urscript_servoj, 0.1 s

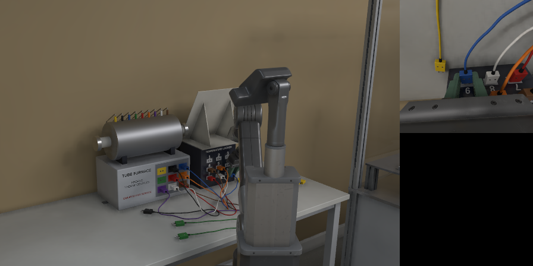R joints -1 47 61 22 49 -45, 755 12 61, 41 28 -87, -57 82 0, 24. Torso joints 330. Base. Camera -1227 217 781, 97 -2 -25, -2 -100 1
servoj([-0.0149, 0.8270, 1.0589, 0.3791, 0.8493, -0.7882])
rq_move(199)
set_torso([0.330])
set_base([0.000, 0.000, 0.0000])

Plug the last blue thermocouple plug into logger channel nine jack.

servoj([-0.0198, 0.8273, 1.0596, 0.3698, 0.8424, -0.7820])
rq_move(255)
